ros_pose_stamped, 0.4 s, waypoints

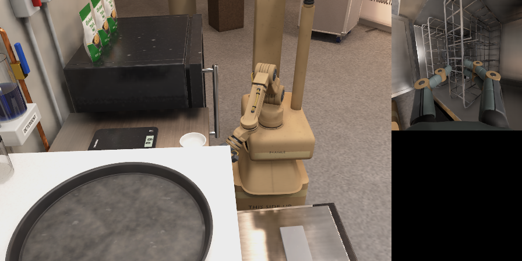R 460 -282 561, 40 -65 -65, 0 -71 71, 19, tips 0 -16 121, 10 18 122, -10 18 122. Camera 1398 -267 1413, -82 -5 -57, -2 100 -6
pose: {position: {x: 0.4596, y: -0.2822, z: 0.5609}, orientation: {x: 0.904, y: 0.078, z: 0.190, w: 0.375}}
gripper: {position: 0.0193}
thumb: {thumb_x: 0.0000, thumb_y: -0.0161, thumb_z: 0.1207}
index: {index_x: 0.0097, index_y: 0.0176, index_z: 0.1220}
middle: {middle_x: -0.0097, middle_y: 0.0176, middle_z: 0.1220}

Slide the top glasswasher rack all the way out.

pose: {position: {x: 0.4892, y: -0.3562, z: 0.5087}, orientation: {x: 0.903, y: 0.079, z: 0.191, w: 0.377}}
gripper: {position: 0.0241}
thumb: {thumb_x: 0.0000, thumb_y: -0.0201, thumb_z: 0.1217}
index: {index_x: 0.0097, index_y: 0.0186, index_z: 0.1230}
middle: {middle_x: -0.0097, middle_y: 0.0186, middle_z: 0.1230}
